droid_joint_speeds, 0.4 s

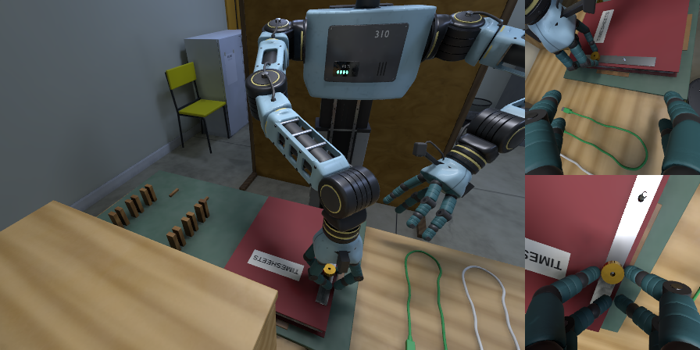R joints 74 4 -87 42 -102 79 121, 588 -66 55, 0 0 -100, -13 99 0, 26, tips 18 -21 130, 19 21 131, -19 10 127, -19 -8 127. L joints 70 59 -89 117 -105 38 -126, 476 82 140, 33 -60 -73, -93 -5 -37, 112, tips 18 66 131, 19 -66 131, -19 -67 131, -19 66 131. Torso joints 747. Base. Camera 901 -129 519, -80 -17 -57, -18 98 -5

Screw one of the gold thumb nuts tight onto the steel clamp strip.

[0.02, 0.05, -0.09, 0.21, 0.05, -0.01, -1.94, 0.76, 0.000, 0.002, 0.000, 0.000, 0.003, 0.000, 0.000, 0.019, 0.007, 0.000, -0.021, 0.007, 0.00, 0.00, 0.00, 0.00, 0.00, 0.00, 0.00, 0.00, 0.000, 0.000, 0.000, 0.000, 0.000, 0.000, 0.000, 0.000, 0.000, 0.000, 0.000, 0.000, 0.000, 0.000, 0.000, 0.000]
